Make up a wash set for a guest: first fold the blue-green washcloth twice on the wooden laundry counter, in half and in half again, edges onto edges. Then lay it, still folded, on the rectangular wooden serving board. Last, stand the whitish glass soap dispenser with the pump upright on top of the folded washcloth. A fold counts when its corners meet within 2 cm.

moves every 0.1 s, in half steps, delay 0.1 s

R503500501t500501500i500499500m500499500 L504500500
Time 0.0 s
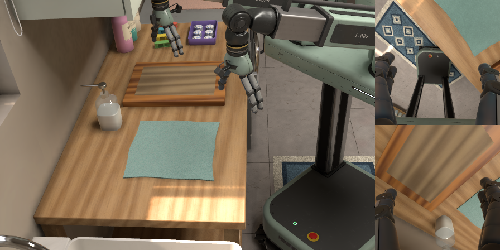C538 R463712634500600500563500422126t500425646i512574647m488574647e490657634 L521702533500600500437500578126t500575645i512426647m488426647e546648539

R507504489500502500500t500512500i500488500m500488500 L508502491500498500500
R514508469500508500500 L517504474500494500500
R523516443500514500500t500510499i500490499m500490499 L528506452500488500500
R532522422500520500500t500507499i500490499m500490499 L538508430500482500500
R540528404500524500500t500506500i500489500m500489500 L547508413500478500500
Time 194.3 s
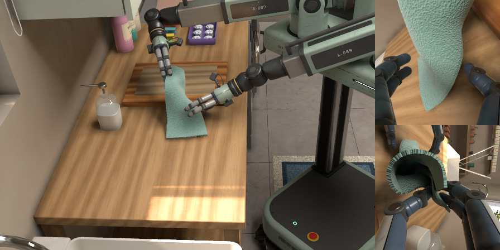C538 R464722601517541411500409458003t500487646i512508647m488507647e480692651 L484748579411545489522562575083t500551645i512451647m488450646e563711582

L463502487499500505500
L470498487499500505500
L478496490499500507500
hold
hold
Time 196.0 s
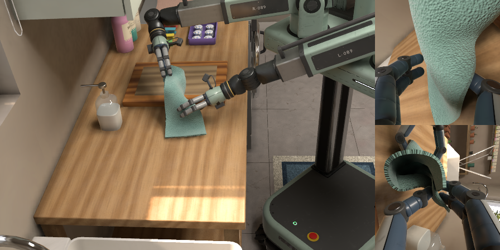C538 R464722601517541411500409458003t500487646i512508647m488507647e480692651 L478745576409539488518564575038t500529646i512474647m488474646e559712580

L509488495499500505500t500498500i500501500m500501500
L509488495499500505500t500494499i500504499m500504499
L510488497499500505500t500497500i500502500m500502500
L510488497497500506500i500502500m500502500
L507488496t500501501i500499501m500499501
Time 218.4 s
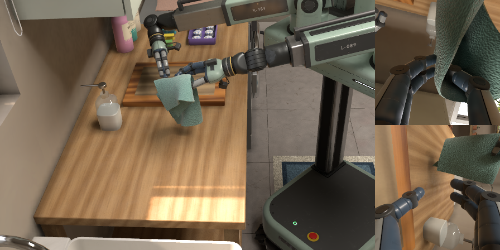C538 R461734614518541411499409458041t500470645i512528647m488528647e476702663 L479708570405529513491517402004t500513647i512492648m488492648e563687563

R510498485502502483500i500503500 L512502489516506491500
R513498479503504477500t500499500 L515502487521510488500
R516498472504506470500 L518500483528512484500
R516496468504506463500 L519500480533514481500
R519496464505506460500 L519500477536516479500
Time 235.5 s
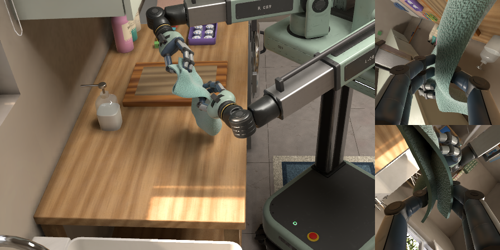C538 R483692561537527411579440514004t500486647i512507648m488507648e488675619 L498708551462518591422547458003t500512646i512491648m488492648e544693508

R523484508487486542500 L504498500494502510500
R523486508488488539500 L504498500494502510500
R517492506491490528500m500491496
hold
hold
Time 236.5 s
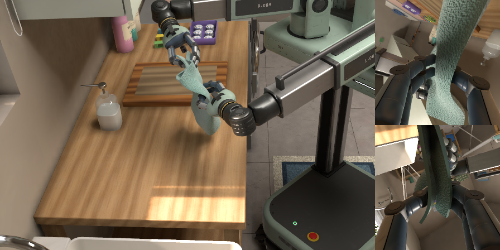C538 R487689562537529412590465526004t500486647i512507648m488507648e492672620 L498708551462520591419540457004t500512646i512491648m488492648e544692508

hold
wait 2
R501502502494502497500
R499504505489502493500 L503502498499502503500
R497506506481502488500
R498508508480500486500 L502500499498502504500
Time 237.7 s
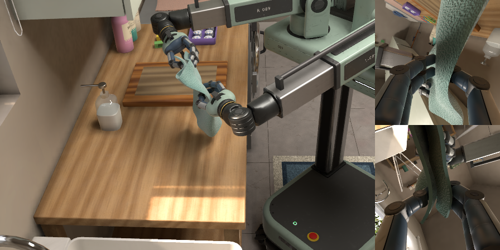C538 R486690564538506408585459532004t500486646i512507648m488507648e490685623 L498708551463520591417537458003t500512646i512491648m488492648e544692508

R499508505478500485500
R499510507479500484500
R501508506480500486500 L503500501499500503500
R500506504485500490500 L503502501499500503500
hold
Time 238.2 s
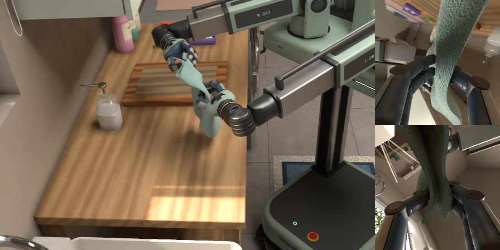C538 R485691565538488408581455539004t500487646i512508648m488508648e489695624 L498708551463520591416534458003t500512646i512491648m488492648e544692508

hold
hold
hold
L503500498
hold
hold
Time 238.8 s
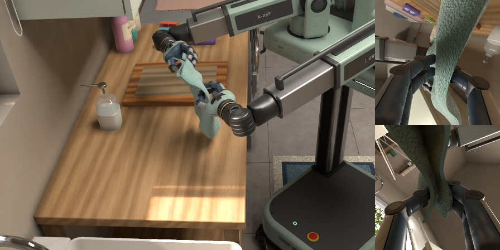C538 R485691566537485408580455540004t500487646i512508648m488508648e489695624 L498708551463520591416534458003t500512646i512491648m488492648e544692508

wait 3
R487504489502498499500 L484504488
R469510478 L468510479
R454514471501498497500 L455514473499500498500
R451518470501500497500 L454516471501500497500
R452518472501500497500 L454516471
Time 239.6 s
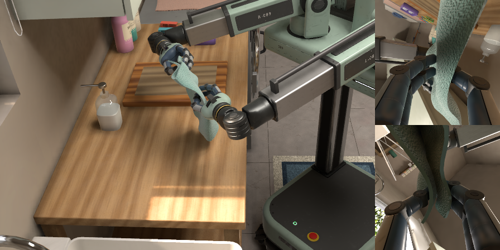C538 R480693562538485409579454541004t500487646i512508648m488508648e481697620 L492709547463520591416534458003t500512646i512491648m488492648e537694504

R454520471501500497500 L456518472501498497500
R453520469502500496500 L454520471501498497500
R451522470502500496500 L454522471502498496500
R452524472502500496500 L454524471
R456526475 L458526475501498497500
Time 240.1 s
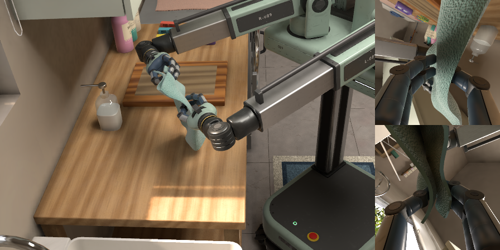C538 R469697556538485409578452540004t500487646i512508648m488508648e471701615 L482713541463520591417537458003t500512646i512491648m488492648e527698498

R469528481502500496500 L471528482501498497500
R484528488501500495500 L485528490501498495500
R498530497501500495500 L501528497
R507530501501500495500 L510528501501498495500
R517530506503500494500 L522528506503498494500
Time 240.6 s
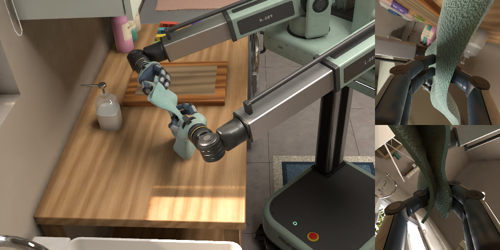C538 R463703553538485409576449540004t500487646i512508648m488508648e466706613 L477719539463520591419540458003t500512646i512492648m488492648e523703496

R527526510503500494500 L531526510503498494500
R536524514503498494500 L540524514503498494500
R543524515503498494500 L547522517501500495500
R545528518503498494500 L549526518503500494500
R547530517503498494500 L549528518502500492500
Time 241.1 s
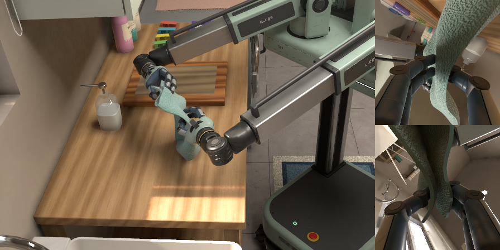C538 R469709556538485409573444539004t500487646i512507648m488508648e473711615 L484724541463520591421544458003t500512646i512492648m488492648e530707499

R545534518503498494500 L549532518502498492500
R548536519503498494500 L552534519502498492500
R548538519505498493500 L553538520503498494500
R550540520505498493500 L553538520503500494500
R548540519506498494500 L550538520503500494500
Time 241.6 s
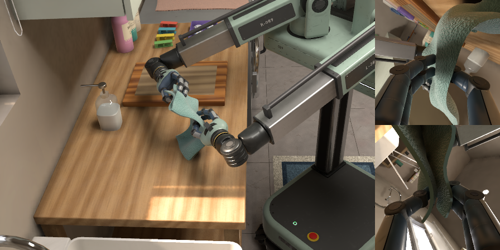C538 R479716560538485409570439539004t500487646i512507648m488508648e482717619 L494731546462520590424550458003t500512646i512492648m488492648e540713503

R545540518506498494500 L549538518504500491500
R538538515508500493500 L544536516504498491500
R535536512508500493500 L540534514502498492500
R529534511508500493500 L535530512502498492500
R527530510507500496500 L532528512503500494500
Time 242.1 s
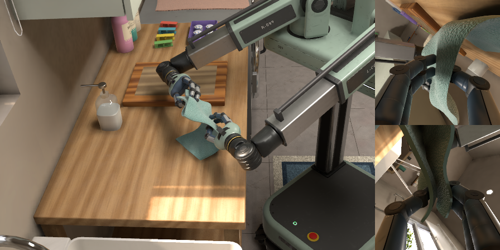C538 R487724563538488408566434536004t500487646i512507648m488508648e489722622 L503738549463520591428555458003t500512646i512492648m488492648e548718507

R524528509507500496500 L528526509503500494500
R520524507507502496500 L523522508503500494500
R515516505 L516516504
hold
hold
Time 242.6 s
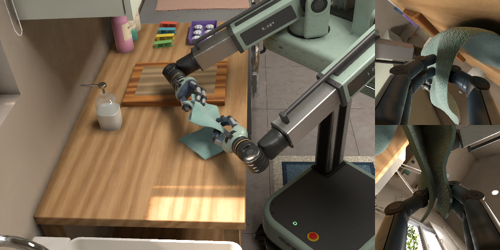C538 R490729565536490407565431532004t500487646i512507648m488507648e493724624 L507743551463520591430559459003t500512646i512492648m488492648e551722508

hold
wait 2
R510500501 L511498503500498500500
R517498506497500499500 L518498508
R524496509 L525498511
R527496510498500501500 L527496510499498503500
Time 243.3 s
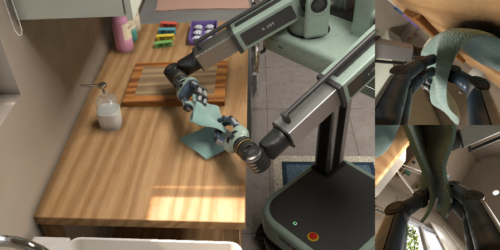C538 R492729565536490407564431533004t500487646i512507648m488507648e494724624 L509743552463520591431559458003t500512646i512492648m488492648e553721509

R528496509499500503500 L527496510
R528496509 L526496508499500503500
R527496510 L526498508
R526496508499500503500 L526498508
R524496509 L526498508
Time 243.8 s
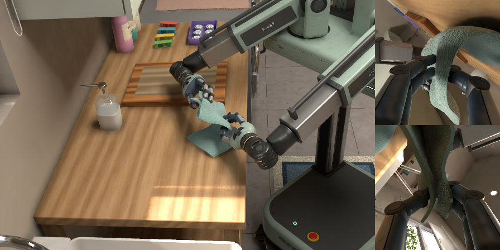C538 R498728567536490407565432533004t500487646i512507648m488507648e500723626 L514742554462520590430558458003t500512646i512492648m488492648e558720512

R524496509502498503500 L526496508
R524496509 L526496508499500503500
R524496509 L523498508
R517498506503500501500 L517498506
R511498503 L511500503
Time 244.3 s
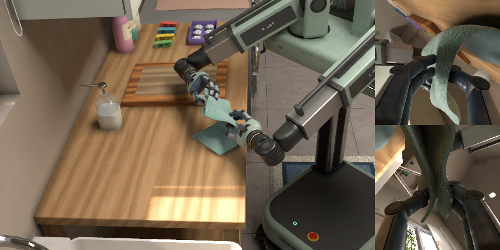C538 R502727569537491408566433533004t500487646i512507648m488507648e503721627 L518741556462520590430557457003t500512646i512492648m488492648e563719514

hold
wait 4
L503502501
hold
hold
R497504499507502496500 L504504500501500495500
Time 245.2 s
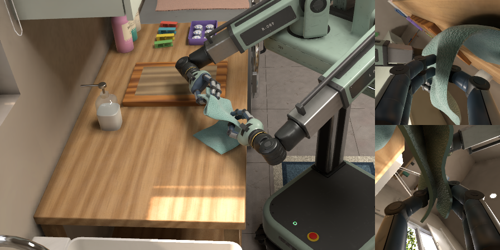C538 R502727569537492407566432532004t500487646i512507648m488507648e504720628 L519741556462520590430557458003t500512646i512492648m488492648e563719514

R493506495516502491500 L507504501503500489500
R487508494523504487500 L507506501504498484500
R487508494526502485500 L507506501504498484500
R489508493526502485500 L507508501504498484500
R490510494526502485500 L507508501504498484500
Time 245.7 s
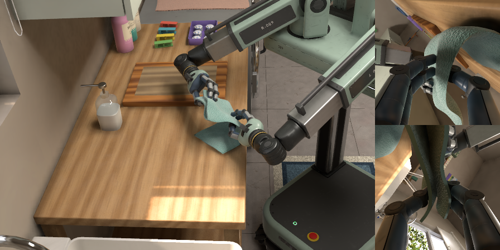C538 R500729568535502406560423521004t500486647i512507648m488507648e503717627 L519742557463521590436565459003t500512646i512492648m488492648e563719514

R490510494526504485500 L507508501504496484500
R490512494526504485500 L507506501503496485500
R493512495526504485500 L507506501503496485500
R493514495526504485500 L507506501503496485500
R494514497524504486500 L507506501504496486500
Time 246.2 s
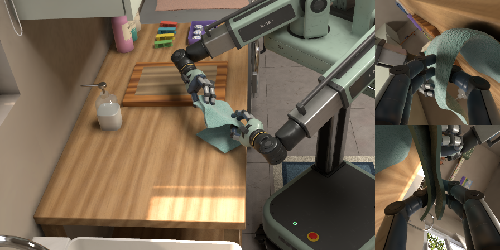C538 R497731567534516407551414504004t500486647i512507648m488507647e502712626 L520743557463523590445573459003t500512646i512492648m488492648e563719515

R494516497524504486500 L507508501504496486500
R494516497524506486500 L506508499504496486500
R495516496525506488500 L506506499504498486500
R496512498518504492500 L506504499501498490500
hold
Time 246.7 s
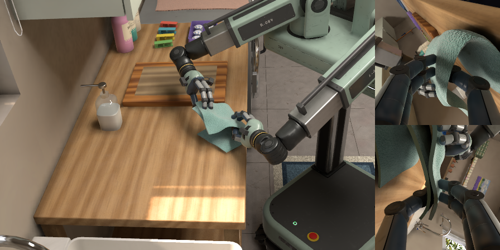C538 R496735566533528410543410488004t500486647i512508648m488506647e501709624 L520745557463524590453579459004t500512646i512492648m488492648e564720515

hold
hold
hold
R505500501506504490500
R509500504509508479500
R512500505513510470500
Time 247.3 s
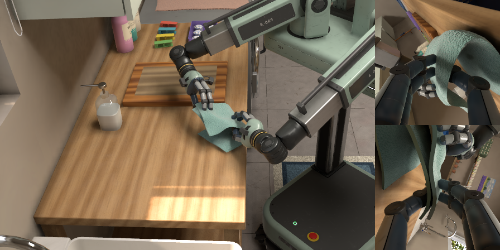C538 R496735566533529410537409484004t500486647i512507648m488506647e501708624 L521745557463525589454579459004t500512646i512492648m488492648e564719515

R514500504513512467500
R514500504513512467500
R515500505512512468500
R515502505512510468500
R515502505512510468500
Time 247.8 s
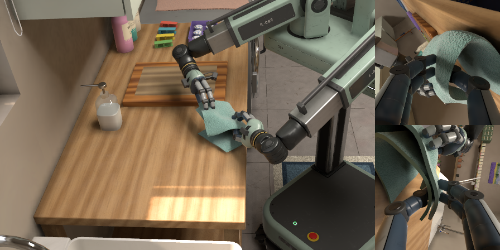C538 R499735567533530410513405473004t500486647i512507648m488506647e504708625 L521745557463525589454579459004t500512646i512492648m488492648e564719515

R515500503513510467500
R515500503513510467500
R515500503513510467500
R514500504512510468500
R511500503508508477500
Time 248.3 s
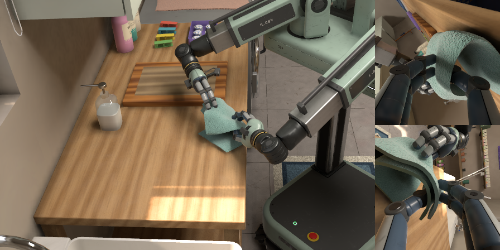C538 R501735568533530411488407464003t500486647i512506648m488506647e506708625 L521745557463525589454579459004t500512646i512492648m488492648e564719515

hold
hold
hold
hold
R504498500491494512500 L502498499501502502500
R505494501482490524500 L502496499501502506500
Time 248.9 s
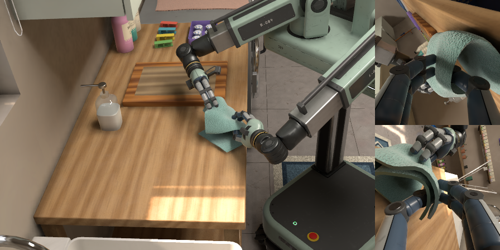C538 R502735568533529410483408464003t500486647i512506648m488506647e507708625 L521745557463525590454579459004t500512646i512492648m488492648e564719515

R506488503476486534500 L502492499499502510500
R506484503473486538500 L503490501497502511500
R505480501473488538500 L500488500497502511500
R504480502473488538500 L500486500497504511500
R504478502472488536500 L498486501498504513500
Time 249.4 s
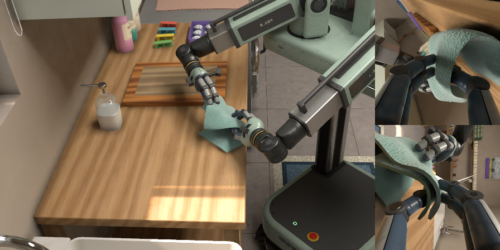C538 R503731569535521409511402481003t500486647i512506648m488506647e506709627 L520742557463524590448575459004t500512646i512492648m488492648e564718515

R502476503473490538500 L498484501496504514500
R501474502473490538500 L497482499496502514500
R501470502473492538500 L497480499496502514500
R501468502473492538500 L497478499497502515500
R501464502473492538500 L495474499496504516500
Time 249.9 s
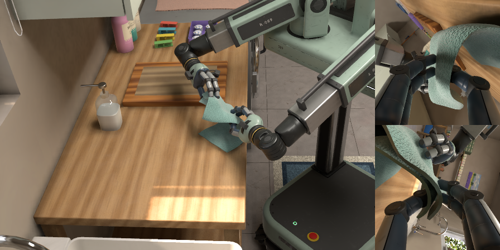C538 R502724569537513408541409503002t500487647i512506648m488506647e505708627 L519738557463522590439567458004t500512646i512492648m488492648e563716515

R498462501472494539500 L493472499497504518500
R497458499472494539500 L492470498497504518500
R496454500473494538500 L490468499497504518500
R496450500473496538500 L489464497495504519500
R496448500474496535500 L489462497495504519500
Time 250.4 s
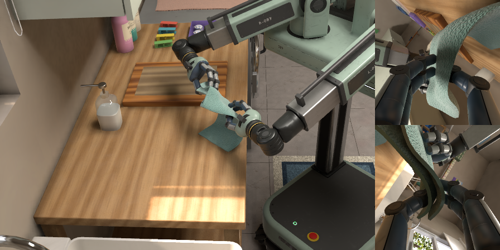C538 R501716569538506408562424520002t500487646i512506648m488506647e504704628 L517731557463520591430558458003t500512646i512492648m488492648e561711514

R496446500475498533500 L488458495495504519500
R494446501477498529500 L486456496497504518500
R493444499479500528500 L486454496497504518500
R491440500480500525500 L484448496496504516500
R490436499482500524500 L484444496496502516500
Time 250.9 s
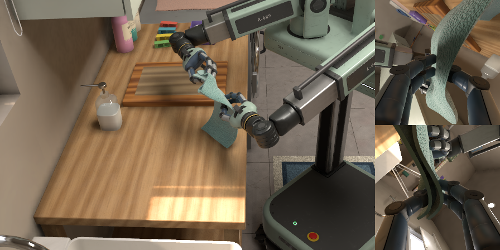C538 R499704569538500408576443532002t500487646i512507648m488506647e502698628 L513722556463519591422547459003t500512646i512492648m488492648e558704513

R487434498482500522500 L481440495496502516500
R487434498483502519500 L481442495497502515500
R492452498486502512500 L486456496498502513500
hold
hold
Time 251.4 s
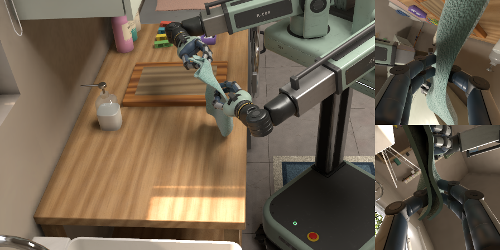C538 R497693569538495408582456536002t500487646i512507648m488506647e500691627 L509711556463517591418539459003t500512646i512492648m488492648e555696513

L503500498
hold
hold
hold
hold
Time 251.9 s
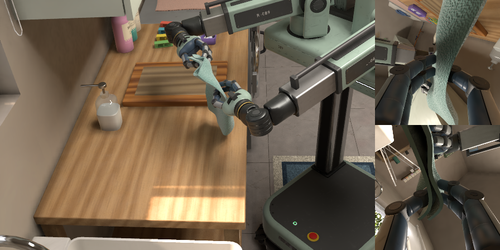C538 R497692569538494408582456537002t500487646i512507648m488506647e500691627 L509711555462517591417538459003t500512646i512492648m488492648e555696513

hold
hold
hold
hold
hold
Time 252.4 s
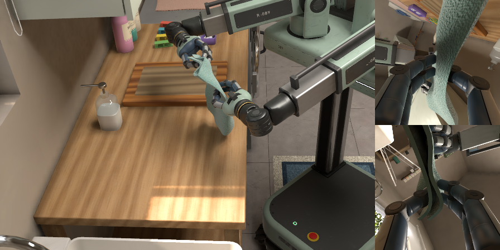C538 R497692569538494408582456537002t500487646i512507648m488506647e500691627 L509711555462517591417538459003t500512646i512492648m488492648e555696513

hold
hold
hold
hold
hold
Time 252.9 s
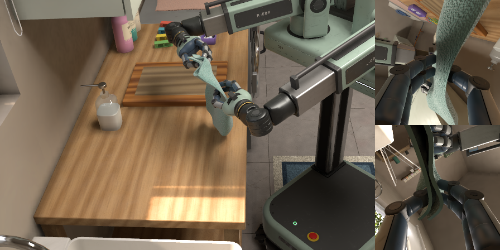C538 R497692569538494408582456537002t500487646i512507648m488506647e500691627 L509711555462517591417539459003t500512646i512492648m488492648e555696513

hold
hold
hold
hold
hold
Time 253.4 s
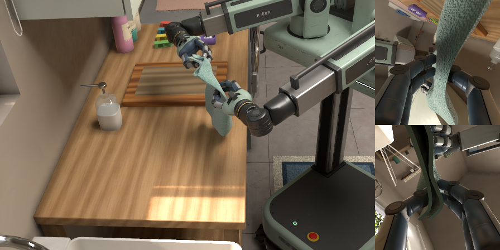C538 R497692569538494408582456537002t500487646i512507648m488506647e500691627 L509711555462517591417538459003t500512646i512492648m488492648e555696513

hold
hold
hold
hold
hold
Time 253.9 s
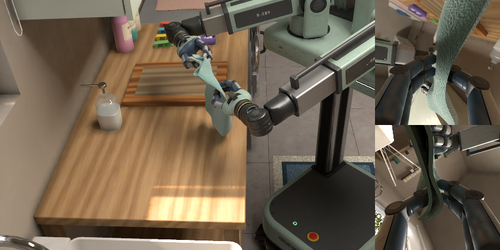C538 R497692569538494408582456537002t500487646i512507648m488506647e500691627 L509711555462517591417539459003t500512646i512492648m488492648e555696513

hold
hold
hold
hold
hold
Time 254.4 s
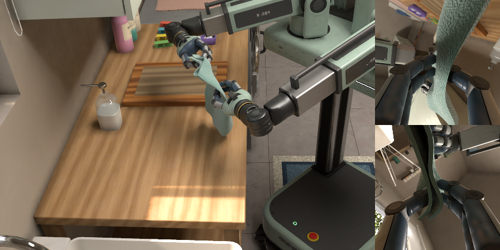C538 R497692569538494408582456537002t500487646i512507648m488506647e500691627 L509711555462517591417538459003t500512646i512492648m488492648e555696513

hold
hold
hold
hold
hold
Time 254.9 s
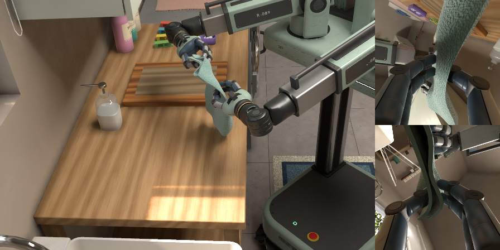C538 R497692569538494408582456537002t500487646i512507648m488506647e500691627 L509711555462517591417539459003t500512646i512492648m488492648e555696513

hold
hold
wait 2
R503500501501500502500
L503502501t500493497i500506497m500505497
Lt500506499i500492499m500491499
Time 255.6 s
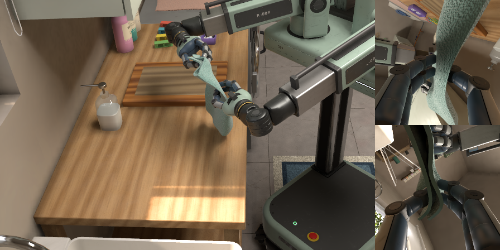C538 R497692569538495408582457536002t500487646i512507648m488506647e500691627 L509711555462517591417539459004t500512646i512492648m488492648e555696513

R504498500501500502500 L501502502t500519500i500479499m500479499
R504498500499500503500 L501502502t500522500i500478499m500477499
R506498499 L500500504i500482499
R506498499499500503500 L500500504i500491499
R505498497499500503500 L500502504t500502500
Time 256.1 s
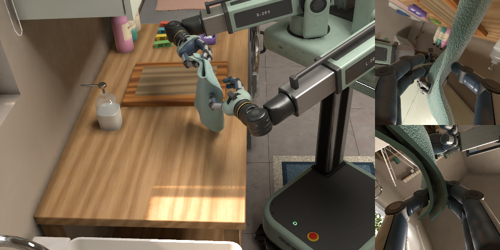C538 R497692569538495408583458536002t500487646i512507648m488506647e500691627 L509711556462517591417538459049t500534646i512468647m488468647e555696513

R505496497500500504500 L500504504m500499500
R505492497499500505500 L499506505502500499500
R507488496 L498510508
R507484496496500505500 L498512508503500498500
R509480495494500506500 L497516511503500498500
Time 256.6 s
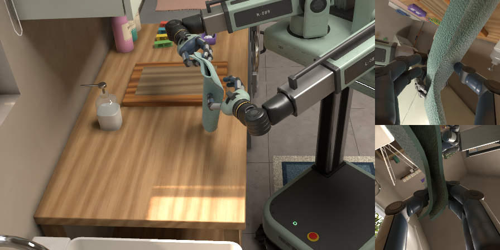C538 R497690569538496408584460537002t500487646i512507648m488506647e501689627 L508712557463517591418539459050t500534646i512467646m488467647e554698514

R508476493495500507500 L496518509505500497500
R509476492495500507500 L496520509
R509476492495500507500 L498520508505498497500
R509478492494500506500 L498520508
R508476493494500506500 L499520505505498497500
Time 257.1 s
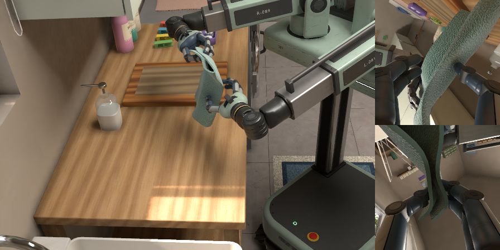C538 R499686567539494408586465538002t500487646i512507648m488506647e502686626 L507716559462514592419542460050t500534646i512467646m488467647e553702516

R508476493496500505500 L498520504
R508476493496500505500 L499522503505500497500
R509478492496502505500 L499522503505500497500
R509476492496502505500 L499522503505500497500
R509474495496500505500 L499524503504500495500
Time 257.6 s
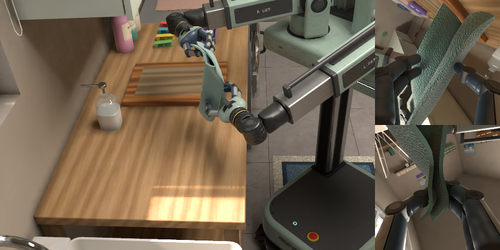C538 R500681566538492408587469539002t500487646i512507648m488506647e503683625 L506720560462512592420545461050t500534646i512467646m488467647e552707516

R509474495496500505500 L499526503504500495500
R508474493496500505500 L499526503504498495500
R509476492495500503500 L499524503504498495500
R509482495497500502500 L501518502
hold
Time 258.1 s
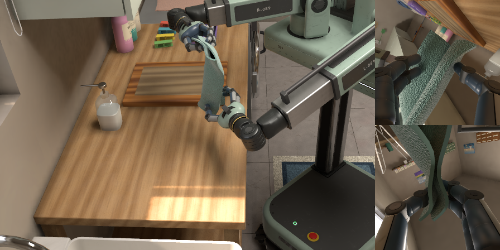C538 R501675565539491408588473540002t500487646i512507648m488506647e504679624 L505725561462510592422549462050t500534646i512467646m488467647e551711516

hold
hold
hold
hold
hold
